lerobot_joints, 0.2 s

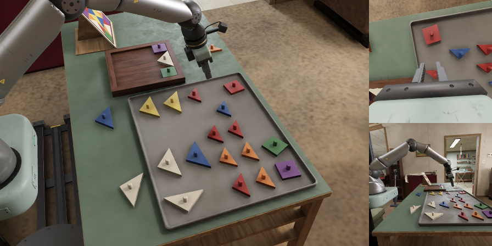R joints -18 51 -1 70 -6 45 25, 712 197 93, 25 -1 -97, -6 -100 0, 28. Torso joints 484. Base. Camera 395 -687 800, 18 68 -71, 95 -29 -5
{"j1.pos": -18.4, "j2.pos": 51.2, "j3.pos": -0.8, "j4.pos": 69.9, "j5.pos": -6.3, "j6.pos": 45.3, "j7.pos": 25.3, "grip.pos": 25, "t1.pos": 484.2, "forward.pos": 0.0, "left.pos": 0.0, "turn_left.pos": 0.0}

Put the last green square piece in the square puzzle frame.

{"j1.pos": -14.7, "j2.pos": 51.4, "j3.pos": -1.0, "j4.pos": 69.8, "j5.pos": -6.0, "j6.pos": 44.9, "j7.pos": 22.8, "grip.pos": 25, "t1.pos": 484.1, "forward.pos": 0.0, "left.pos": 0.1, "turn_left.pos": 0.0}
